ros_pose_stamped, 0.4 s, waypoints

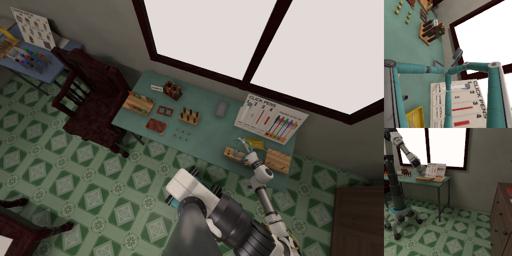R 471 19 965, 39 90 -20, 79 -21 57, 5, tips 0 -14 167, 6 4 166, -4 4 167. Base. Head 39 69. Camera 17 26 2038, 28 23 -93, 63 -78 0
pose: {position: {x: 0.4713, y: 0.0191, z: 0.9647}, orientation: {x: -0.485, y: -0.604, z: -0.610, w: 0.168}}
gripper: {position: 0.0049}
thumb: {thumb_x: 0.0000, thumb_y: -0.0139, thumb_z: 0.1667}
index: {index_x: 0.0058, index_y: 0.0040, index_z: 0.1665}
middle: {middle_x: -0.0042, middle_y: 0.0037, middle_z: 0.1672}
base: {forward: 0.0000, left: 0.0000, turn_left: 0.000}
head: {pan: 0.683, tilt: 1.200}

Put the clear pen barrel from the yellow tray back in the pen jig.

pose: {position: {x: 0.4605, y: 0.0129, z: 0.9686}, orientation: {x: -0.583, y: -0.454, z: -0.652, w: 0.171}}
gripper: {position: 0.0000}
thumb: {thumb_x: 0.0000, thumb_y: -0.0105, thumb_z: 0.1653}
index: {index_x: 0.0043, index_y: 0.0025, index_z: 0.1646}
middle: {middle_x: -0.0012, middle_y: 0.0001, middle_z: 0.1648}
base: {forward: 0.0000, left: 0.0001, turn_left: 0.000}
